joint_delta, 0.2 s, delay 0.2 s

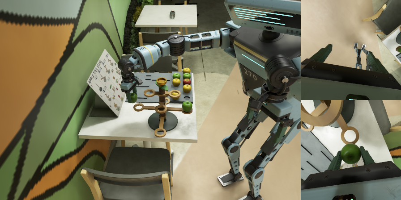R joints 110 27 -98 35 -80 84 -123, 658 -356 890, -6 6 -100, 76 65 -1, 54. L joints 4 132 33 102 129 -88 31, 435 349 1177, 0 0 -100, 0 -100 0, 110. Torso joints 432. Base. Camera 963 743 1749, -28 -74 -61, -92 39 -5

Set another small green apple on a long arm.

R503534497599493487565491 L500500500500500500500500 B500500500
